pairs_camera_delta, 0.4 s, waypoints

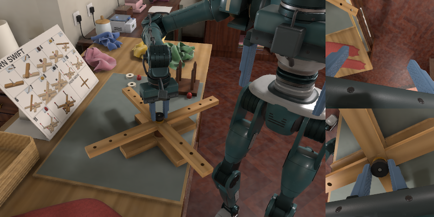R -11 22 864, 0 81 59, -93 21 -29, 31. L 186 -27 421, 0 80 59, 74 40 -54, 110. Base. Camera 645, 0 -80 -59

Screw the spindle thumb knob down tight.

R: position x=-1 y=+1 z=+1 rotation rx=-0.2 ry=+0.1 rz=+0.5 grip=+15 | L: position x=+0 y=+0 z=+0 | base forward=+0 left=+0 turn_left=+0.0
